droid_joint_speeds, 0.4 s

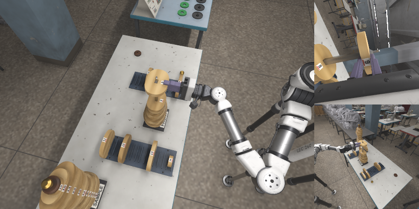R joints -83 73 95 140 9 -57 11, 766 58 376, 100 0 0, 0 1 100, 21. Torso joints 674. Base. Camera 690 527 1057, 11 -47 -88, -97 -25 1

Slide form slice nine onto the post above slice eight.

[-0.13, -0.30, 0.45, -0.16, 0.58, 0.20, -0.11, 1.00, 0.001, 0.000, 0.000, 0.000]
